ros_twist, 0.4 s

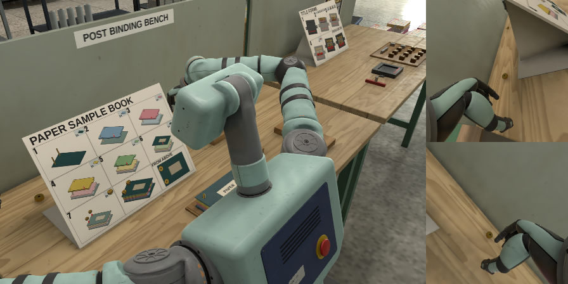R 671 -319 103, -1 0 -100, 100 6 -1, 27, tips 13 11 105, 13 64 105, 5 37 62. L 654 321 84, -1 0 -100, -67 74 1, 28, tips 13 -11 105, 13 -67 105, 5 -37 62. Base. Camera -160 442 711, 55 -63 -55, -75 -66 1

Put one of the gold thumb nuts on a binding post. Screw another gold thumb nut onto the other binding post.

right_twist: {linear: {x: 0.134, y: 0.000, z: -0.062}, angular: {x: -0.01, y: -0.01, z: 0.04}}
right_gripper: {position: 0.028}
right_thumb: {thumb_x: 0.000, thumb_y: -0.009, thumb_z: 0.002}
right_index: {index_x: -0.002, index_y: 0.021, index_z: 0.003}
right_middle: {middle_x: 0.000, middle_y: 0.000, middle_z: 0.007}
left_twist: {linear: {x: 0.118, y: -0.167, z: -0.056}, angular: {x: 0.00, y: -0.01, z: -0.73}}
left_gripper: {position: 0.028}
left_thumb: {thumb_x: 0.000, thumb_y: 0.000, thumb_z: 0.000}
left_index: {index_x: 0.000, index_y: 0.000, index_z: 0.000}
left_middle: {middle_x: 0.000, middle_y: 0.000, middle_z: 0.000}
cmd_vel: {linear: {x: 0.000, y: 0.000}, angular: {z: 0.000}}
